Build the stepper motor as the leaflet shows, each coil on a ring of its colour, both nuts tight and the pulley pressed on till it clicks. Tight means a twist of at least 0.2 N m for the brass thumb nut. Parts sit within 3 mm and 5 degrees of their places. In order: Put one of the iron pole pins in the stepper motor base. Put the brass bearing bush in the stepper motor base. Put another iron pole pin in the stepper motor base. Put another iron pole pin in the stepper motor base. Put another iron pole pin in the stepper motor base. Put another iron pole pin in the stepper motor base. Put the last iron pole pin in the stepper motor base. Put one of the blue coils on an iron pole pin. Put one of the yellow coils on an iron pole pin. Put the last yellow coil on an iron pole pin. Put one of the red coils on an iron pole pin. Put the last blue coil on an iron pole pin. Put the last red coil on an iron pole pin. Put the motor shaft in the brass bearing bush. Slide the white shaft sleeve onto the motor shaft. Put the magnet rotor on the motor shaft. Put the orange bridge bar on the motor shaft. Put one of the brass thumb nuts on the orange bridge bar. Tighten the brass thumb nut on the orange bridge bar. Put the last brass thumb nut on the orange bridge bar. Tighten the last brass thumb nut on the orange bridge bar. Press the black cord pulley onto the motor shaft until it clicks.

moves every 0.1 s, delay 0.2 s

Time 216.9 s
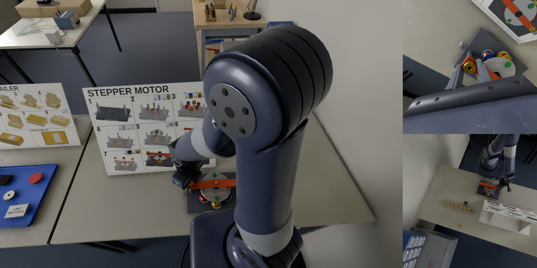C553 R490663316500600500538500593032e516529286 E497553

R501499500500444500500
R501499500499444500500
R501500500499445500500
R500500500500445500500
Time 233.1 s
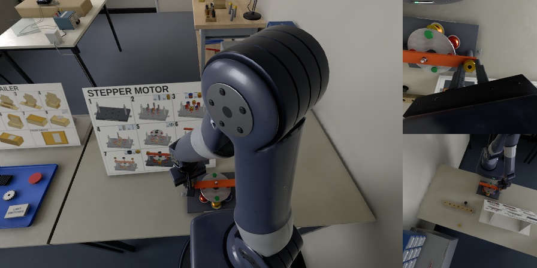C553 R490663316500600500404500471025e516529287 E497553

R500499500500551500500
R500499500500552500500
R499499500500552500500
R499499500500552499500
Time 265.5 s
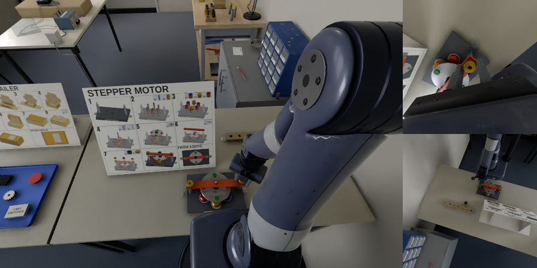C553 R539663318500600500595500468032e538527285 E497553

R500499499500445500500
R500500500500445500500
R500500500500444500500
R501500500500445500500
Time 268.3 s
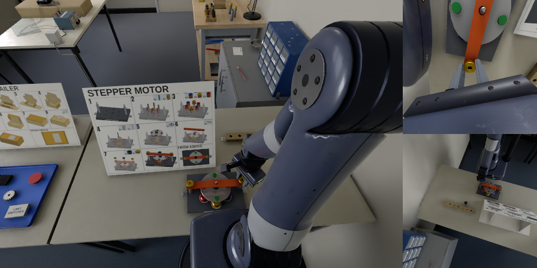C553 R540663318500600500466500594025e538527286 E497553

R501499499500554499500
R501499499500556500500
R500500499500555500500
R500500499500556500500
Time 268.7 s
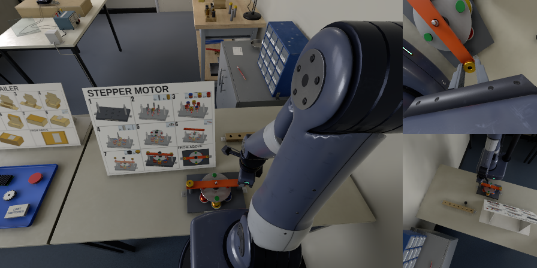C553 R540663318500600500546500589025e538527285 E497553

R500500499500556500500
R500500499500556499500
R500500499499555499500
R500500499500555500500
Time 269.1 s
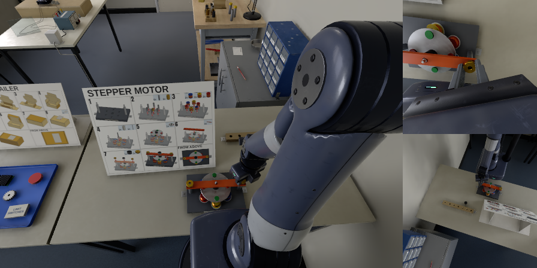C553 R539663318500600500597500525025e538527285 E497553

R500500499500554500500
R500500499500556500500
R500500499500556500500
R500500499500555500500
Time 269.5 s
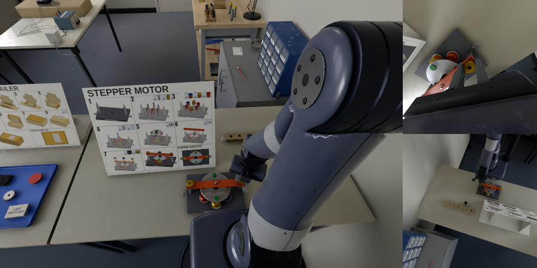C553 R539663318500600500583500445025e538527285 E497553

R500500500500555500500
R500500500500555500500
R500500500500555499500
R500500500499556499500
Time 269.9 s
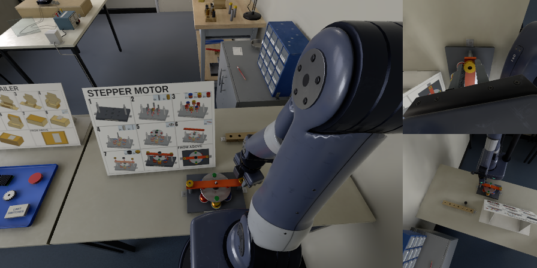C553 R539663318499600501516501401025e538527286 E497553

R500500500500555500500
R500500500500555500500
R500500500500555500500
R500500500500555500500
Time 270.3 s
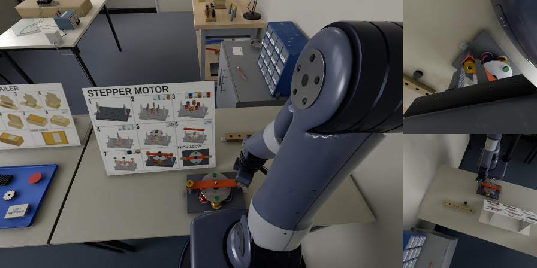C553 R539664318500600500437500422025e538527286 E497553

R500500500500553500510
R500500500500532499507
R500499500500512499500
hold
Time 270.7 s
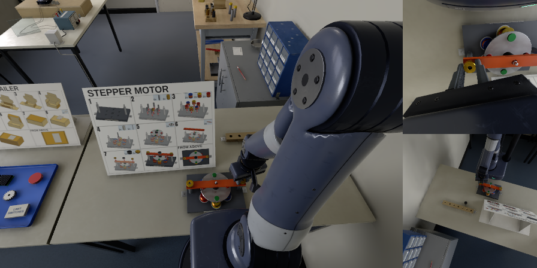C553 R539664318500600500402500480032e537527286 E497553

R501500499
hold
R501500500
hold
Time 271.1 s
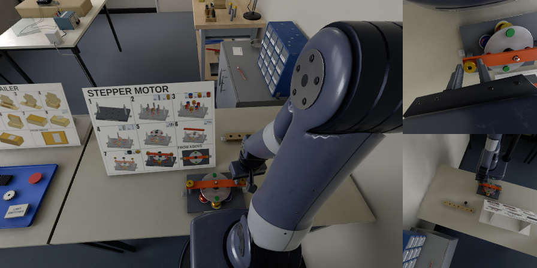C553 R540664318501600500402501482032e537527286 E497553

hold
R500500500500477501500
R500500500500454501500
R500500500500445500500
R500499499500444500500
R500499499500445501500
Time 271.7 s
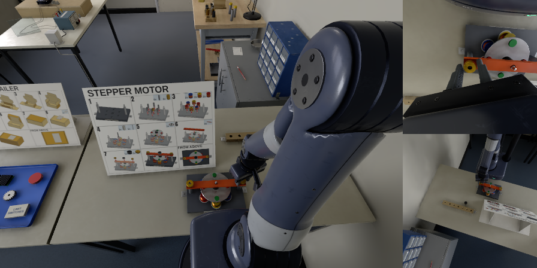C553 R539664318500600500419500441032e537527286 E497553

R501500500500446501500
R501500500500445501500
R500500500500444500500
R500500500500444500500
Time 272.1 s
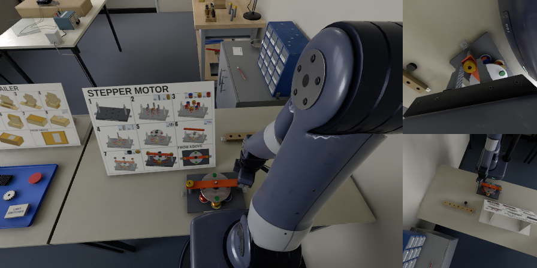C553 R540663318500600500489500401032e538527286 E497553

R500500500500444501500
R501500500500445501500
R501500499500444500500
R500500499500445500500
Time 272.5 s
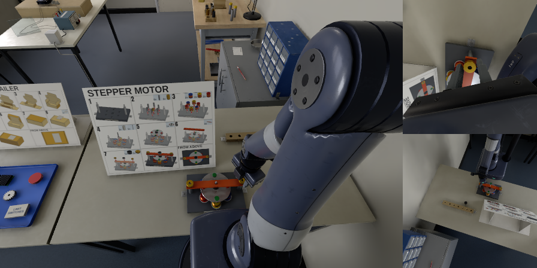C553 R539664318499600500566501425032e538527286 E497553

R500499500500445500500
R501499500500444500500
R501500500500445501500
R500500500499445501500
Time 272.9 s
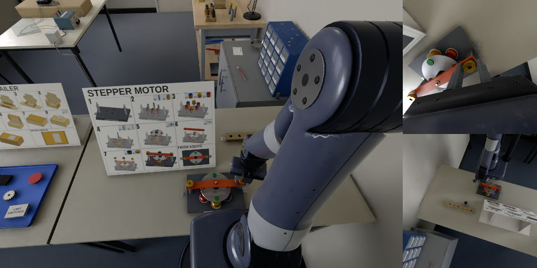C553 R539663318500600500600500500032e538527285 E497553

R500500500500445500500
R500500500500446500500
R501500499500444500500
R501500500500444501500
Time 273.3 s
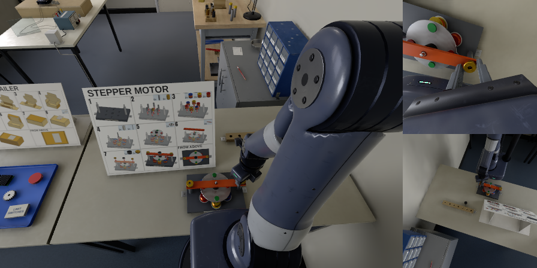C553 R539664318500600500568500573032e538527286 E497553

R501499500500444501500
R500499500500444500500
R500500500500445500500
R500500500500445501500
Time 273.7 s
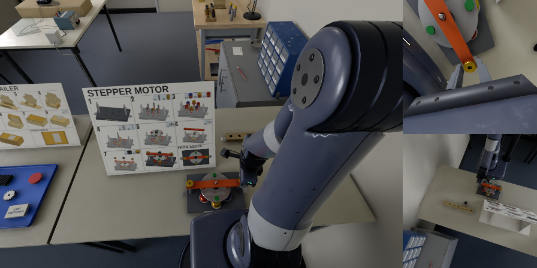C553 R540663318500600499491501600032e537527286 E497553

R501500500500445501500
R501500499500445500500
R500500499500450500500
R500500500500468501500
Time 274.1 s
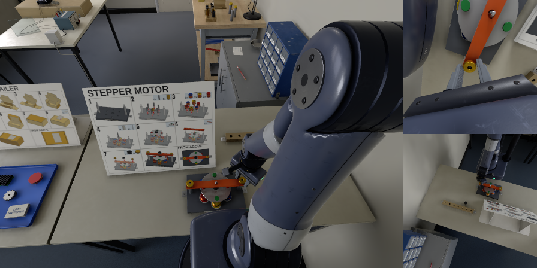C553 R540663318500600500420501560032e537527286 E497553

R501500500500488501500
hold
R500499500501500500480
hold
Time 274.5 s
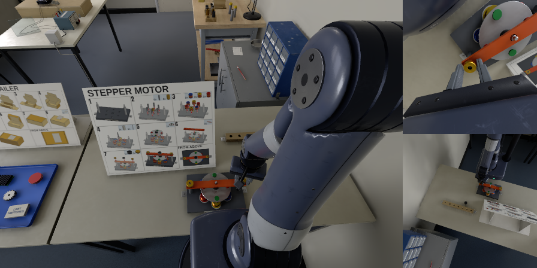C553 R540664318500600500403500525032e538527286 E497553

hold
hold
R501500500500504500500
R501500500500522500500
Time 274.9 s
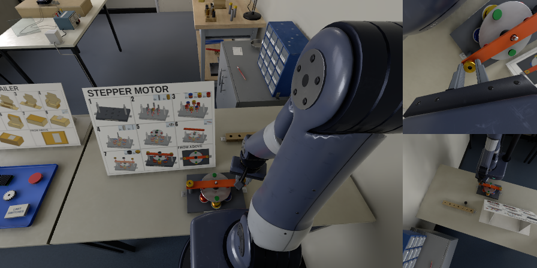C553 R539663318500600501403500525025e538527285 E497553

R501500499500541500500
R500500499499549499500
R500500499499550499500
R500500499500551500500
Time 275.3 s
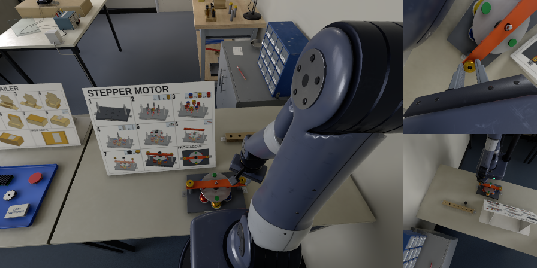C553 R540663318500600500422500562025e538527286 E497553

R501500499500551500500
R501500499500551500500
R500500499500550499500
R500500499500551499500
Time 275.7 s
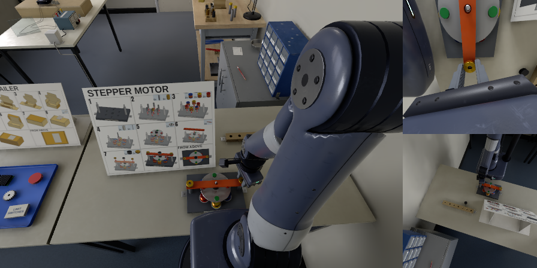C553 R540664318500600500487500599025e538527286 E497553

R500500499500552500500
R500500499500551500500
R500500499500551500500
R500500499500552500500
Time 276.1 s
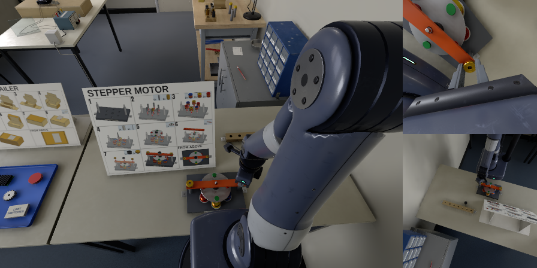C553 R539664318500600500559500580025e538527286 E497553

R500500499500551500500
R500500499500552500500
R500500500500551500500
R500500500500552500500
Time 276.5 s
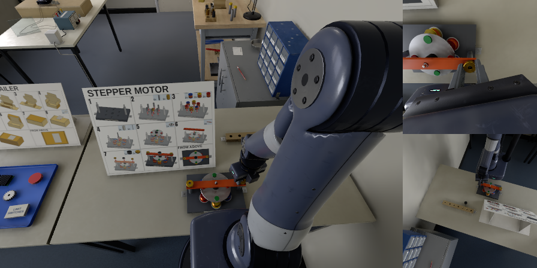C553 R539664318500600500599500516025e538527286 E497553

R500500500500551499500
R500500500500550499500
R500500500500552500500
R500500500500551500500
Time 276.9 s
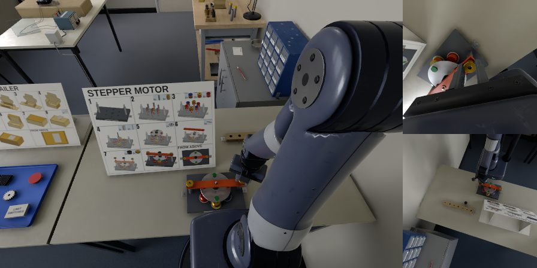C553 R539664318500600500582500442025e538527286 E497553

R500500500500551500500
R500500500500552500500
R500500500500551500500
R501500500500545500500
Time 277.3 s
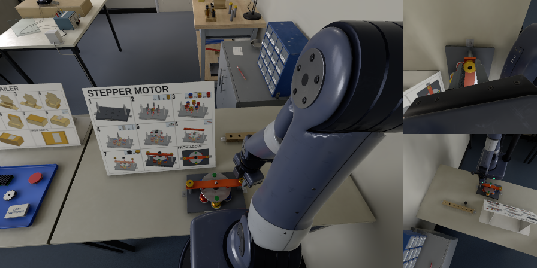C553 R539664318500600500519501402025e538527286 E497553

R501500500500539500500
R501500499500531500500
R500500500500522499500
R500500500500512499500
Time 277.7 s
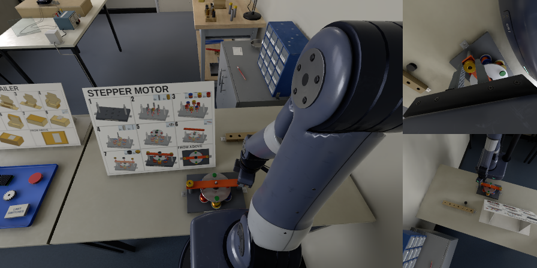C553 R539664318500600501457500410026e538527286 E497553

R500500500500504500500
hold
hold
R501500500500508500500
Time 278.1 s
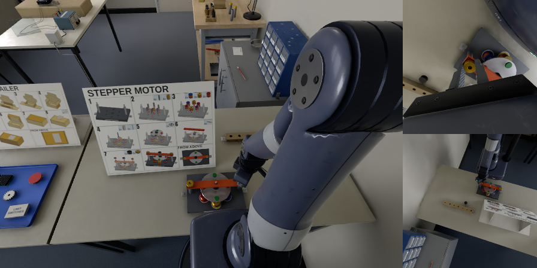C553 R539664318500600501444501417025e538527286 E497553

R501500500500515500500
R500500500500518500500
R500500500500495500500
hold
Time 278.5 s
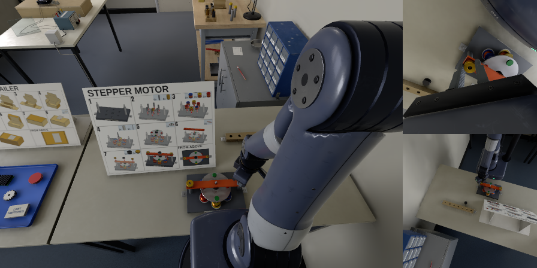C553 R540664318500600500433500426025e538527286 E497553

hold
hold
hold
R501500500500508500500
R501500500500517500500
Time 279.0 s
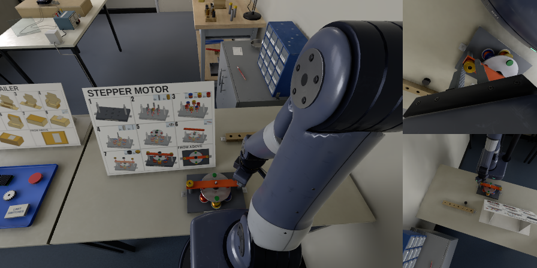C553 R539664318500600501438501421024e538527286 E497553

R501500500500521500500
R500500500500521500500
R500500500500513500500
hold
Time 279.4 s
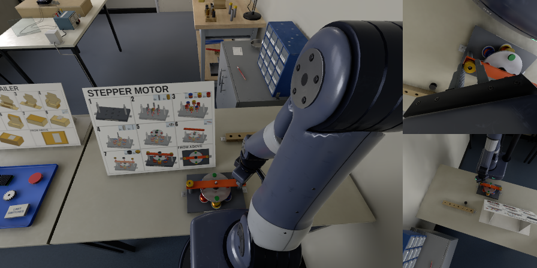C553 R540664318500600500422500437025e538527286 E497553

hold
R501500500500506500500
R501500500500513500500
R501500500500515500500
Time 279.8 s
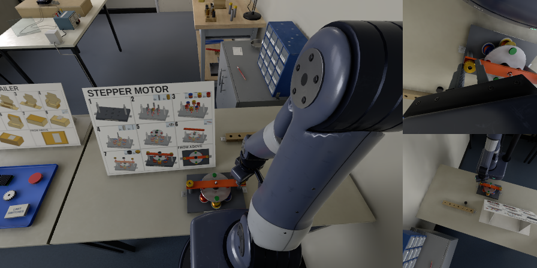C553 R539664318500600500417500444025e538527286 E497553

R500500500500514500500
R500500500500514499500
R501500500500514499500
R501499500500510500500
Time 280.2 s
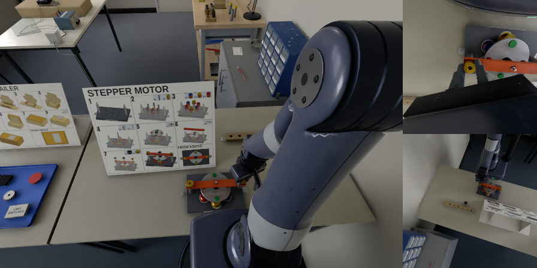C553 R539664318500600500407500463025e537527286 E497553

hold
hold
R501499500501501500510
R501499500501500500509
